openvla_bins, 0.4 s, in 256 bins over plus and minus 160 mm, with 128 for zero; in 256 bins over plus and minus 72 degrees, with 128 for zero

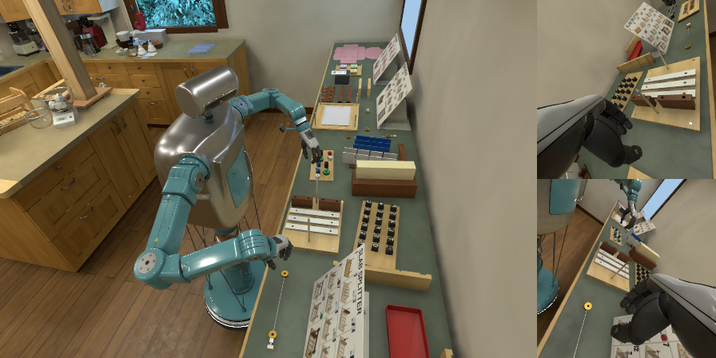R 31 259 979, 9 77 63, 63 -54 56, 32, tips 15 23 125, 21 71 126, 4 70 125. L 193 -93 1427, 8 77 63, -61 -46 64, 32, tips 15 -23 124, 21 -70 125, 4 -70 125. Base. Camera 1893, -9 -77 -63

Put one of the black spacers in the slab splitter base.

128 128 128 128 128 128 87 128 128 128 128 128 128 128 128 128 148 111 156 126 108 111 85 128 128 128 128 128 128 128 128 128 128 128 128
